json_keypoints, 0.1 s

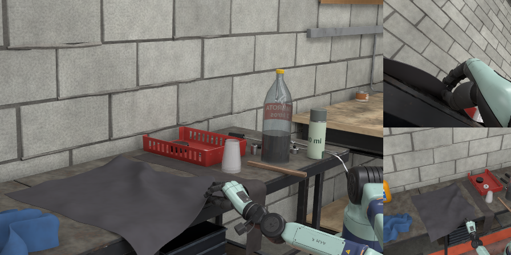R 501 -38 928, 63 -69 -35, 24 -26 94, 0, tips 14 43 122, 23 56 126, 6 57 126, -10 41 57, -22 41 51. Camera 687 1647 1524, -7 -97 -22, -100 7 2
{"arm": {"points": [425.1, 45.3, 969.8, 498.2, -35.3, 918.3, 502.9, -40.5, 937.0], "thumb": [13.7, 43.2, 122.3], "index": [23.1, 55.9, 126.1], "middle": [5.7, 56.7, 126.1], "ring": [-10.1, 41.1, 56.8], "little": [-21.5, 41.0, 51.4]}}

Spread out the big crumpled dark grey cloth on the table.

{"arm": {"points": [442.1, 39.4, 1022.7, 504.9, -42.8, 961.2, 510.2, -49.8, 979.2], "thumb": [20.1, 76.0, 103.1], "index": [18.7, 34.0, 115.2], "middle": [4.8, 36.0, 114.1], "ring": [-10.1, 43.1, 55.8], "little": [-21.3, 41.5, 50.7]}}
